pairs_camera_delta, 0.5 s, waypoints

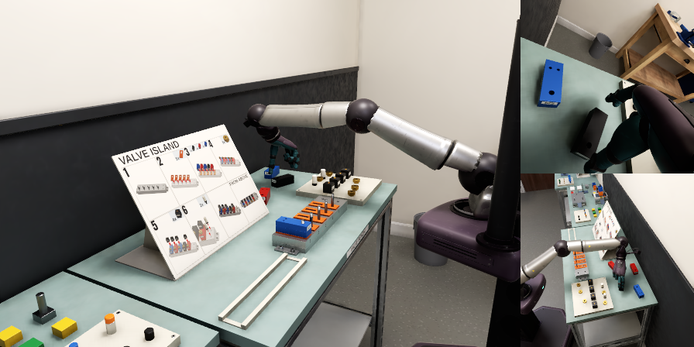R 82 -20 1452, 3 95 30, 79 -21 58, 96, tips 15 -10 124, 24 102 126, 6 104 126, -10 40 66, -21 39 60. Base. Camera 472, -3 -96 -29

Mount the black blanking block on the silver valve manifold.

position x=+1 y=+26 z=+8 rotation rx=-0.1 ry=-0.7 rz=+0.3 thumb thumb_x=+0 thumb_y=+0 thumb_z=+0 index index_x=+0 index_y=+1 index_z=+0 middle middle_x=+0 middle_y=+0 middle_z=+0 ring ring_x=+0 ring_y=+0 ring_z=+0 little little_x=+0 little_y=+0 little_z=+0
